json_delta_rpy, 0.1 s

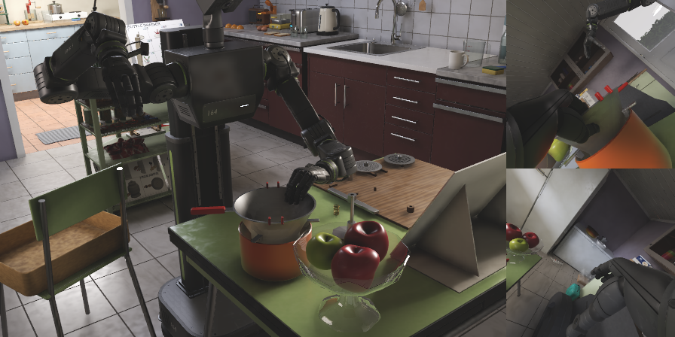R 522 -461 405, 25 -4 -97, 95 -17 26, 81, tips 13 -10 103, 18 89 104, 3 89 105, -11 90 102, -24 88 86. L 587 -121 135, 15 -74 -65, -16 63 -76, 0, tips 13 -35 103, 17 -45 105, 6 -42 105, -10 -44 102, -22 -51 91. Camera 1502 -818 671, -78 51 -37, 56 83 -4

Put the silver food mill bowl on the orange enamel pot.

{"left": {"position": {"x": -0.2, "y": 0.2, "z": -0.9}}}
